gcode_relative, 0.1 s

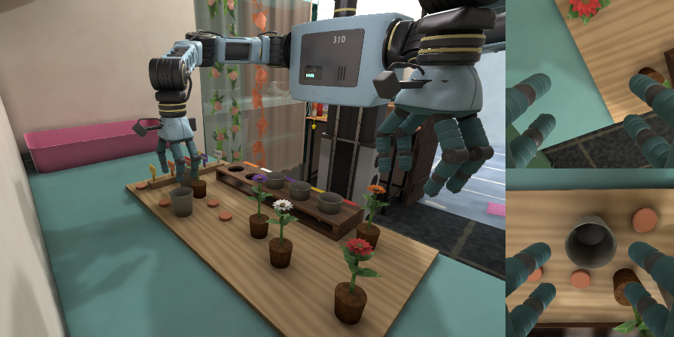R 552 -112 133, 0 0 -100, -1 -100 0, 57, tips 19 -37 131, 19 37 131, -19 37 131, -19 -37 131. L 441 359 238, 1 0 -100, -44 -90 0, 58, tips 19 37 131, 19 -37 131, -19 -37 131, -19 36 131. Base. Camera 823 445 368, -64 -68 -36, -73 68 0

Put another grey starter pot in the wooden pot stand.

T1 G91 G1 X0.1 Y-0.1 Z-11.6 A0.0 B0.0 C0.0 S57.2
T2 G91 G1 X0.0 Y0.0 Z0.0 A0.0 B0.0 C0.0 S58.1
